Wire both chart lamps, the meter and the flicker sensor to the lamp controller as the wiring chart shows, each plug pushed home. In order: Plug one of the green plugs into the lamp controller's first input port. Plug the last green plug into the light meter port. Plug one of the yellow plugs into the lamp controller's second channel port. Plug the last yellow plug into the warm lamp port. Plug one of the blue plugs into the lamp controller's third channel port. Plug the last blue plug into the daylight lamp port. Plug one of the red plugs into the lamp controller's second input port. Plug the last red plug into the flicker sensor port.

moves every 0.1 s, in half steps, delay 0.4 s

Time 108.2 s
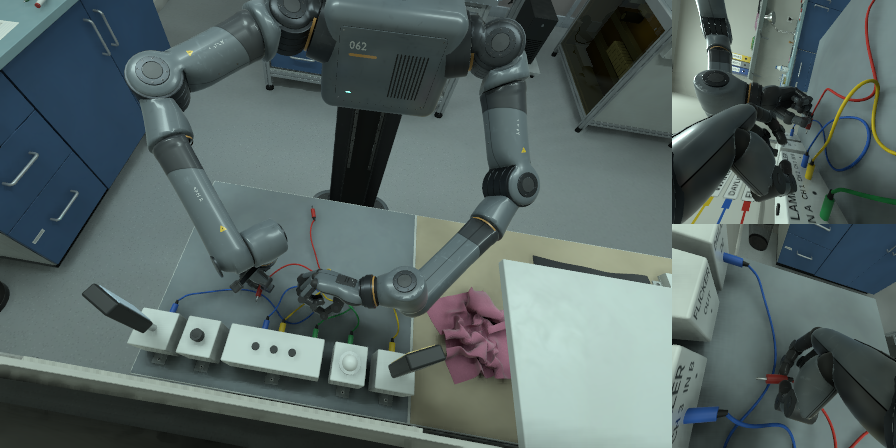C560 R468694316528591470428541556000t516534607i524553609m506545562r486544556e426603378 L496675299441571462576534445011t517473607i526434609m506456575r487460566e606639359

R493500460t505514492i499487491
R495498474500500500500t505517491i499485490
R499498488t504514493i499488492
R499500496t504510495i499491495
hold
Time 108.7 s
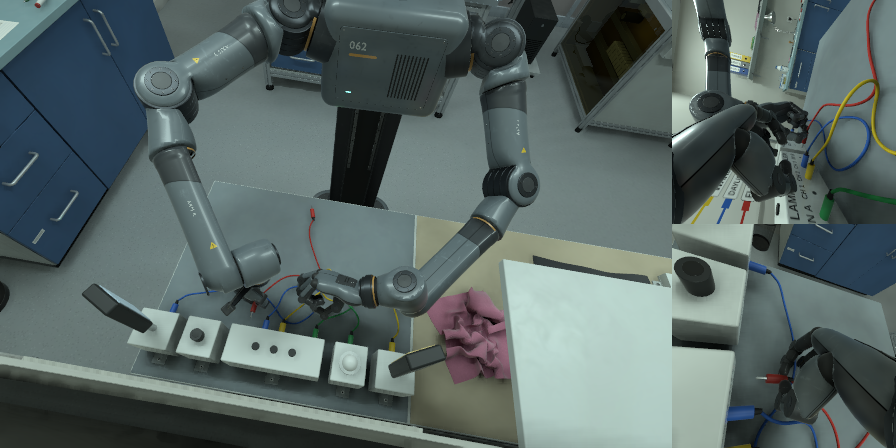C560 R466694305529592472428540556000t516533607i524553609m506545563r486543556e431605373 L496675299441571462576534445011t517473607i526434609m506456575r487460566e606639359

hold
hold
R499500496500490500500
R498500492502484499500
R499498490502488499500
